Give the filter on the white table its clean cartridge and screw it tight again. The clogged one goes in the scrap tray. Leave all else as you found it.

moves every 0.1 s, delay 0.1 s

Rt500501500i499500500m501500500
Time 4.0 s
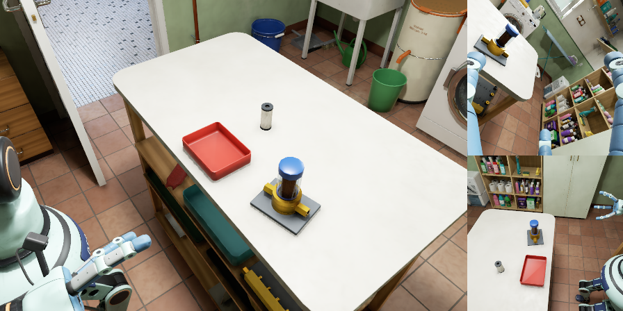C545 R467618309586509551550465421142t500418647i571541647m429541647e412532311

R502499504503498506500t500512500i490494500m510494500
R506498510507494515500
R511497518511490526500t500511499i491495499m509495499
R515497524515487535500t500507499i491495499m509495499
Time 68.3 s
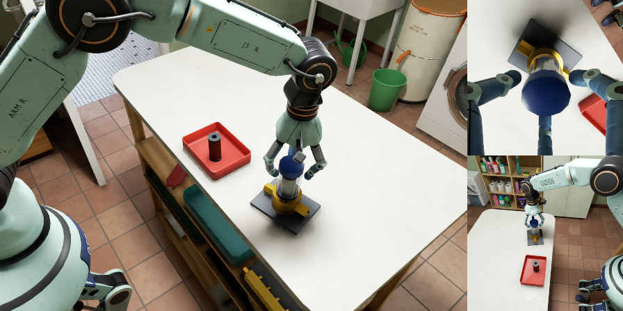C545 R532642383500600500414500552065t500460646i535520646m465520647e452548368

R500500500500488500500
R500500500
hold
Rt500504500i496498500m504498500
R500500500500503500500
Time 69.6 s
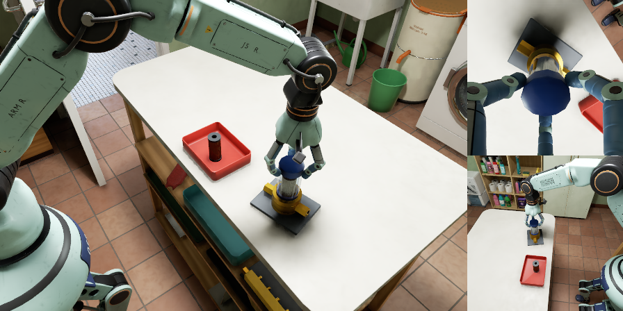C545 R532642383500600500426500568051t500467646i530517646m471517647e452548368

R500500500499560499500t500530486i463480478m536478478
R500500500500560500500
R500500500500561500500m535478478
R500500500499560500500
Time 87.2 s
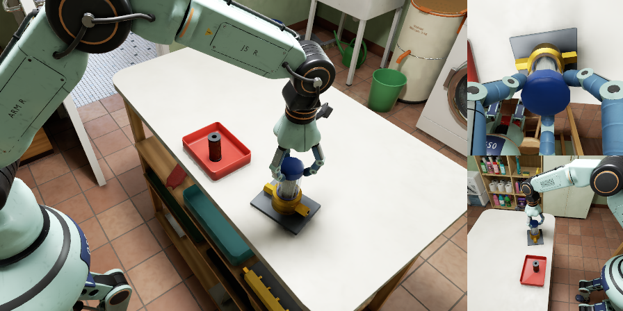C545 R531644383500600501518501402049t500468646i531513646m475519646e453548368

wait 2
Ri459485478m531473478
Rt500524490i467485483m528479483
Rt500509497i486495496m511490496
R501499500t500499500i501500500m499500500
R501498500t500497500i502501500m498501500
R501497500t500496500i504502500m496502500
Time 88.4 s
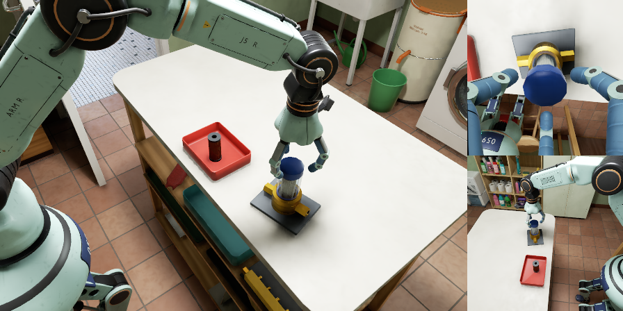C545 R531637383500600500521500402080t500451646i542522647m460525647e451546368

R477448495502500488500i503503500
R468453494503500483500
R468463493503500483500
R475475495503500487500
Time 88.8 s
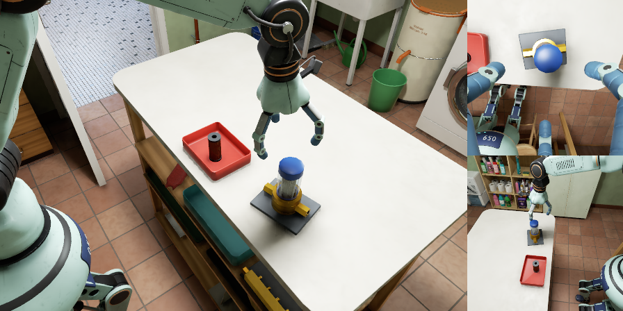C545 R523616381518598504521500402104t500440646i552529647m448530646e430530364

R488488498502500493500
R497496500
hold
hold
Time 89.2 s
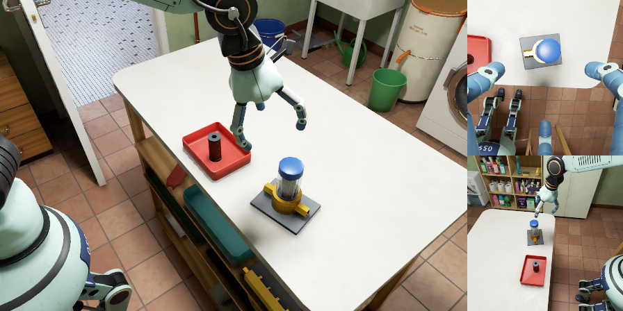C545 R517609380530595507521500402104t500440646i552530647m448530647e416524362

hold
hold
hold
hold
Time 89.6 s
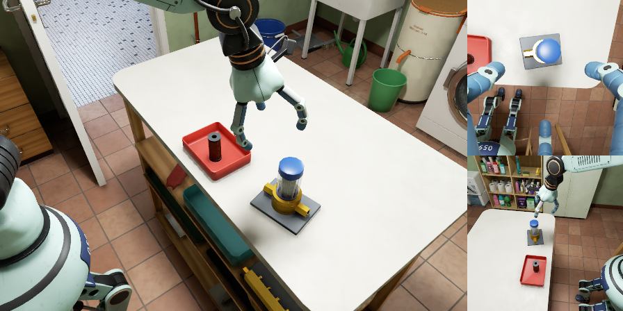C545 R517609380530595506521500402104t500440646i552530647m448530647e416525362

hold
hold
hold
hold
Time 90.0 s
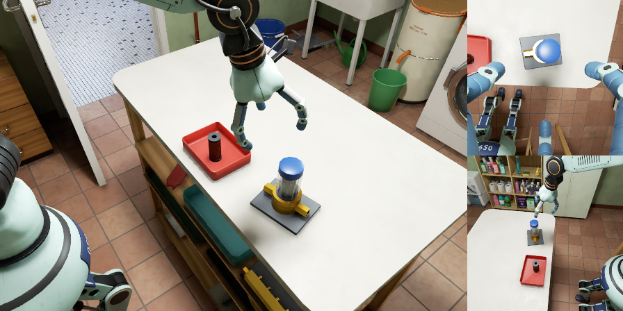C545 R517609380530595506521500402104t500440646i552530647m448530647e416525362

hold
hold
hold
hold
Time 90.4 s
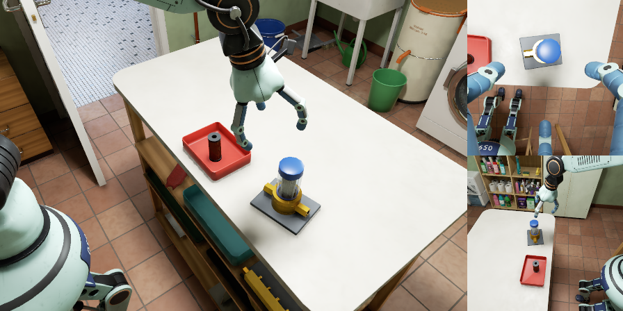C545 R517609380530595506521500402104t500440646i552530647m448530647e416525362

done
